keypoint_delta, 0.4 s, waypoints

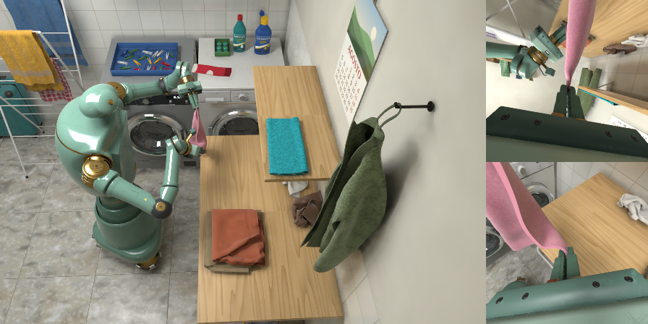R -158 1422 1143, 51 73 45, 82 -26 -51, 3. L -185 1237 1265, 34 33 -88, 93 0 36, 4. Base. Camera 2450, 3 80 60, 100 -3 0

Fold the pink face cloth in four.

R542477478454518499451522514 L499508492502494500511494502 B500500500
